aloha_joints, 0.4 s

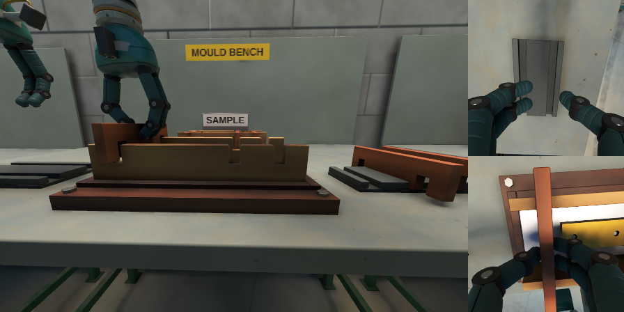R joints 132 10 -74 61 -81 97 -9, 457 173 96, 2 -6 -100, -1 -100 6, 7, tips 0 -12 145, 12 13 146, -12 13 146. L joints 111 100 -65 103 -72 102 -148, 457 395 153, 0 0 -100, -100 0 0, 31, tips 0 25 145, 12 -24 147, -12 -24 147. Torso joints 379. Base. Camera 188 3 106, 98 3 -20, 3 -100 0
[1.937, 1.745, -1.131, 1.802, -1.260, 1.781, -2.576, 0.25, 0.000, 0.025, 0.145, 0.012, -0.024, 0.147, -0.012, -0.024, 0.147, 2.310, 0.170, -1.292, 1.072, -1.412, 1.700, -0.150, 0.06, 0.000, -0.012, 0.145, 0.012, 0.013, 0.146, -0.012, 0.013, 0.146, 0.379, 0.000, 0.000, 0.000]

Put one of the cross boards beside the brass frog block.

[1.937, 1.745, -1.131, 1.802, -1.260, 1.780, -2.576, 0.25, 0.000, 0.024, 0.145, 0.012, -0.023, 0.147, -0.012, -0.024, 0.147, 2.304, 0.169, -1.296, 1.076, -1.415, 1.694, -0.148, 0.00, 0.000, 0.015, 0.130, 0.012, -0.012, 0.135, -0.012, -0.011, 0.133, 0.379, 0.000, 0.000, 0.000]
